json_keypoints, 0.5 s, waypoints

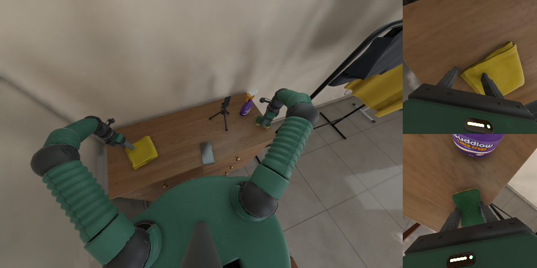R 450 -612 20, 0 0 -100, 75 -66 1, 52. L 568 305 32, -9 -14 -99, -53 -83 17, 66. Base. Head -20 62. Camera 95 -23 826, 45 -16 -88, -34 -94 0
{"right": {"points": [449.6, -611.5, 140.5, 423.3, -587.9, 20.3, 477.0, -635.6, 20.7]}, "left": {"points": [579.3, 321.6, 150.1, 545.2, 269.2, 39.0, 591.0, 340.3, 24.5]}, "base": [0.0, 0.0, 0.000], "head": [-0.342, 1.074]}

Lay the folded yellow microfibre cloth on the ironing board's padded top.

{"right": {"points": [450.5, -611.9, 139.3, 423.6, -588.2, 19.5, 476.3, -634.9, 19.1]}, "left": {"points": [578.8, 320.4, 141.2, 544.8, 268.0, 30.1, 590.7, 339.1, 15.7]}, "base": [0.0, 0.4, 0.000]}
